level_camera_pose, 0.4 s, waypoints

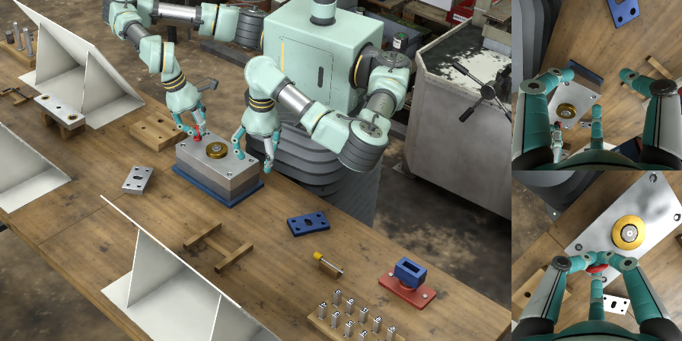R -140 1121 1553, 37 93 -2, -40 14 -91, 0, tips 0 -7 145, 5 3 145, -6 3 143. L 19 1079 1388, 0 100 0, 35 0 -94, 76, tips 0 46 147, 40 -23 147, -40 -23 147. Camera 1243, 0 63 78, 100 -1 0
R465780638537593498460514409000t500500500i500500500m500500500 L505770597500600500535500406076t500500500i500500500m500500500

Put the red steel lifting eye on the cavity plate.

R465780638535593486434514426000t500509495i488493492m508495495 Li500500499
